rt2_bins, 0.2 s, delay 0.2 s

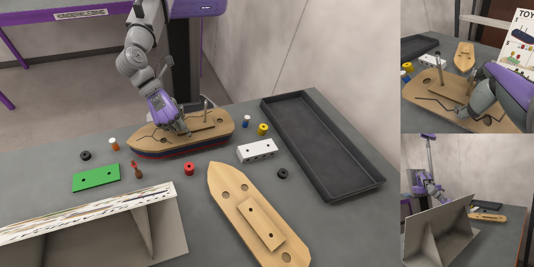R 679 -49 86, -7 48 -87, 99 14 0, 40, tips 15 7 122, 15 88 122, 6 36 87, -9 31 79, -18 33 70. Base. Camera 1102 -80 574, -61 11 -79, 17 99 1

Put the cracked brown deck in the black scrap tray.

0 128 128 127 128 128 128 147 128 128 128 128 128 128 128 128 128 128 128 128 128 128 128 128 128 128
